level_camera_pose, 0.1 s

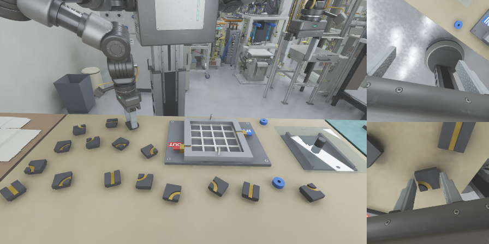R -186 386 551, 0 100 0, -57 0 82, 44. L 418 174 675, 0 100 0, -94 0 -33, 110. Base. Camera 1265, 1 57 82, 100 -2 0
R453597388500600500443500582044 L604543419500600500406500467110 B500500500

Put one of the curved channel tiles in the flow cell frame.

R453597388500600500443500582025
